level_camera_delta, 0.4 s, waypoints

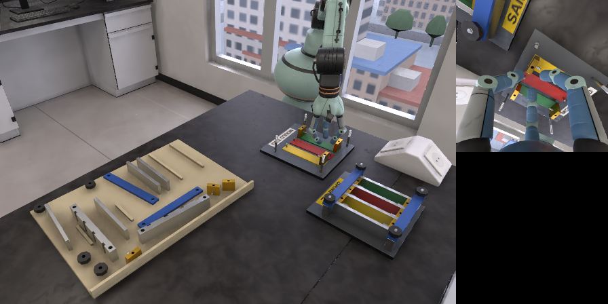R 316 618 948, 9 99 -8, -76 12 65, 30, tips 0 -23 147, 20 12 146, -20 12 147. Base. Camera 733, 0 58 82, 100 0 0

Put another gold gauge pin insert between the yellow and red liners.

R500500500500500500500t500500500i500500499m500500500 B497500500
